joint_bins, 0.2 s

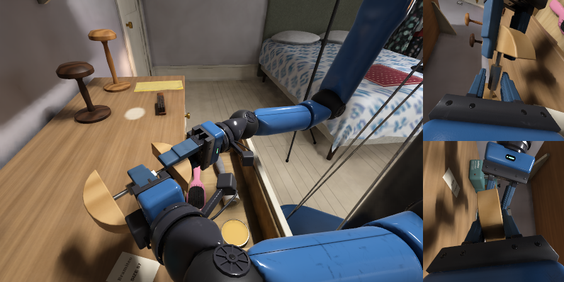R joints -20 7 92 61 -19 20, 637 58 290, 80 60 0, -10 15 98, 38. L joints 7 22 82 68 -71 22, 678 93 293, 50 -82 -26, -16 21 -96, 34. Torso joints 632. Camera 586 328 560, -9 -78 -61, -99 11 1

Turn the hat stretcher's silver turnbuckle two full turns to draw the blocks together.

128 128 128 127 128 200 65 129 123 115 165 145 96 93 128
